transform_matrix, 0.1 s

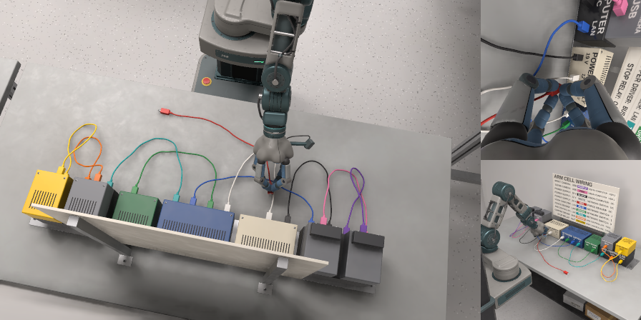R 574 192 71, 69 10 -71, 60 -63 50, 8, tips 0 -19 155, 10 0 151, 0 8 151, -20 0 156. Base. Camera 927 152 1248, -33 -5 -94, -17 98 1
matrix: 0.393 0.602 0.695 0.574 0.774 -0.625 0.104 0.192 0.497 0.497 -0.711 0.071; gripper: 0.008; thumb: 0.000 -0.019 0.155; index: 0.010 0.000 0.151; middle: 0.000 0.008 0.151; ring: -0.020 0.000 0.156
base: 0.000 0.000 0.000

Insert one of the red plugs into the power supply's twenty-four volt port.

matrix: 0.484 0.522 0.702 0.610 0.720 -0.694 0.019 0.161 0.497 0.497 -0.711 0.063; gripper: 0.000; thumb: 0.000 0.003 0.142; index: -0.013 0.000 0.134; middle: 0.000 -0.014 0.134; ring: 0.014 0.000 0.132
